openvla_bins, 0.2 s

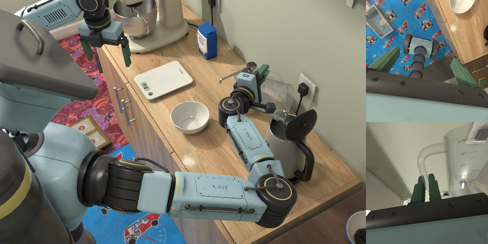R 248 -157 1272, 56 -64 54, 21 73 65, 9. L -216 -183 1214, 7 66 75, 95 18 -25, 110. Camera 2056, -7 -66 -75

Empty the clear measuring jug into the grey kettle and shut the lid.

134 129 121 136 119 134 0 128 128 128 128 128 128 255
